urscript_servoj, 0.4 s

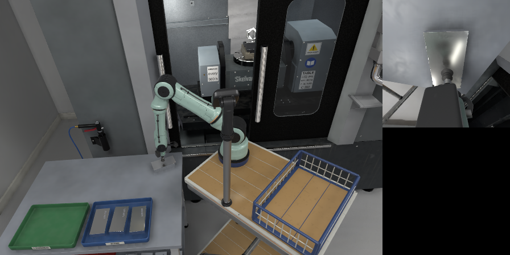R joints -33 48 2 126 -17 2 -26, 663 141 46, 5 5 -100, 97 -22 4, 40. Camera -375 842 1208, 58 -55 -60, -72 -69 -7
servoj([-0.5776, 0.8446, 0.0286, 2.1990, -0.3022, 0.0276, -0.4528])
rq_move(0)

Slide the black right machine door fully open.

servoj([-0.5644, 0.8016, 0.0425, 2.2139, -0.3040, 0.0583, -0.4540])
